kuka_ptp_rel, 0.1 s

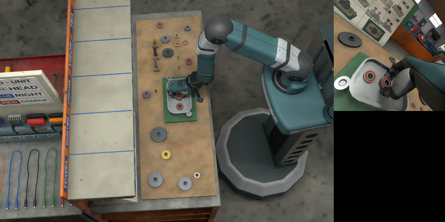R joints 21 54 127 -38 0, 474 -146 58, 0 0 -100, 93 -36 0, 29, tips 15 23 124, 24 67 126, 6 67 125. Torso joints 830. Camera 603 628 1827, -3 -37 -93, -98 19 -4

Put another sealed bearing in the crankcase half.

PTP_REL {A1 0.01, A2 0.11, A3 -0.07, A4 -0.04, A5 0.00}
GRIP(13.2)
